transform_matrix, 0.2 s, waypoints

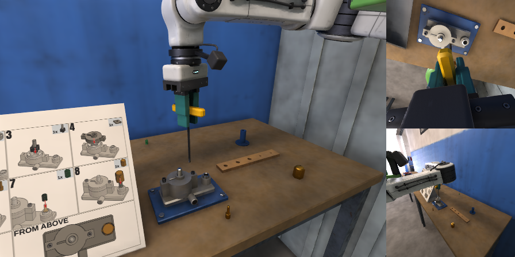R 756 247 221, 0 0 -100, 55 -83 0, 20. Base. Camera 356 364 364, 88 -29 -37, -31 -95 -2
matrix: 0.835 0.551 -0.003 0.756 0.551 -0.835 -0.001 0.247 -0.003 -0.001 -1.000 0.221; gripper: 0.020
base: 0.000 0.000 0.000

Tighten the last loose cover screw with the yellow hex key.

matrix: 0.732 0.681 -0.003 0.755 0.681 -0.732 -0.001 0.252 -0.003 -0.001 -1.000 0.223; gripper: 0.000
